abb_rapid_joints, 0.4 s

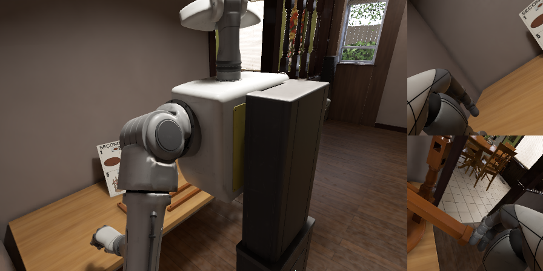R joints -16 70 29 84 57 -64 27, 403 -858 958, 4 4 -100, 72 -69 0, 43, tips 14 21 134, 25 81 135, 6 80 136, -12 82 132. L joints -22 30 -34 104 -74 -45 103, 424 285 703, 56 15 -82, -79 -21 -58, 13, tips 15 -30 134, 17 -72 135, 7 -47 80, -11 -43 71. Torso joints 730. Base. Camera -326 483 1411, 65 -66 -39, -73 -69 -4
T_ROB_R: MoveAbsJ [-16.0,70.0,28.6,84.0,57.1,-64.5,26.6], vmax, fine, tool0;
T_ROB_R: g_MoveTo 43.3;
T_ROB_R: Set_thumb [13.7,20.9,133.9];
T_ROB_R: Set_index [25.3,80.7,135.1];
T_ROB_R: Set_middle [6.1,80.2,135.5];
T_ROB_R: Set_ring [-11.6,81.6,131.7];
T_ROB_L: MoveAbsJ [-22.1,30.5,-34.4,103.7,-73.7,-44.7,103.3], vmax, fine, tool0;
T_ROB_L: g_MoveTo 13.4;
T_ROB_L: Set_thumb [15.2,-29.7,133.7];
T_ROB_L: Set_index [16.7,-71.7,135.0];
T_ROB_L: Set_middle [7.0,-46.8,79.9];
T_ROB_L: Set_ring [-11.0,-43.5,71.0];
Set_torso [730.0];
Set_base [0.0,0.0,0.0];

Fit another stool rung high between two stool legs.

T_ROB_R: MoveAbsJ [-15.5,69.2,29.5,84.4,58.7,-64.5,27.0], vmax, fine, tool0;
T_ROB_R: g_MoveTo 43.7;
T_ROB_R: Set_thumb [14.1,20.7,133.5];
T_ROB_R: Set_middle [6.1,80.4,135.6];
T_ROB_L: Set_thumb [15.1,-29.2,133.6];
T_ROB_L: Set_index [16.6,-71.4,135.0];
T_ROB_L: Set_middle [6.7,-47.0,79.8];
T_ROB_L: Set_ring [-11.0,-43.5,70.4];
